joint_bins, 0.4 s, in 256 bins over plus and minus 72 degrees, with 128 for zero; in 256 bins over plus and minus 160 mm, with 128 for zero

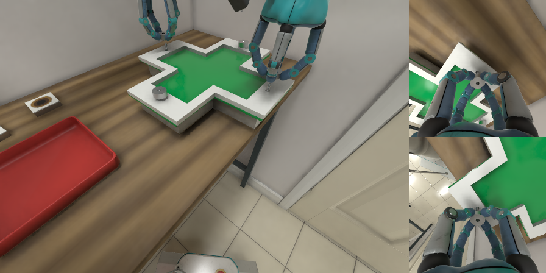R joints 77 34 -76 96 -98 84 -82, 440 -86 93, 0 0 -100, 93 -37 0, 19, tips 0 -16 122, 16 0 122, 0 16 122, -16 0 122. L joints 86 26 -89 48 -80 76 89, 596 148 93, 0 0 -100, 63 77 0, 19, tips 0 16 122, 16 0 122, 0 -16 122, -16 0 122. Torso joints 473. Base. Head 5 49. Camera 154 7 242, 65 6 -76, 9 -100 0

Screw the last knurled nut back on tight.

126 127 127 127 126 126 128 8 128 128 128 128 128 128 128 128 128 128 128 128 127 127 128 127 128 127 128 8 128 128 128 128 128 128 128 128 128 128 128 128 128 128 128 128 128 128
